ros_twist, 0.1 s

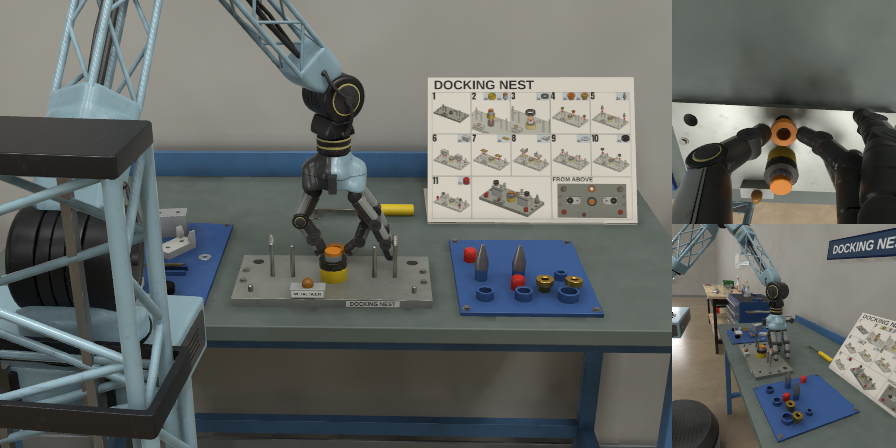R 598 -239 46, 0 0 -100, 10 -100 0, 30, tips 0 -28 175, 30 95 177, 0 25 178, -30 99 175. Base. Camera -911 -462 750, 91 13 -40, 14 -99 -1

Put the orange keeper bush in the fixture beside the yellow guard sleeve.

twist: {linear: {x: 0.005, y: -0.002, z: -0.015}, angular: {x: 0.00, y: 0.00, z: 0.00}}
gripper: {position: 0.016}
thumb: {thumb_x: 0.000, thumb_y: 0.000, thumb_z: 0.000}
index: {index_x: 0.000, index_y: 0.000, index_z: 0.000}
middle: {middle_x: 0.000, middle_y: 0.000, middle_z: 0.000}
ring: {ring_x: 0.000, ring_y: 0.000, ring_z: 0.000}
cmd_vel: {linear: {x: 0.000, y: 0.000}, angular: {z: 0.00}}
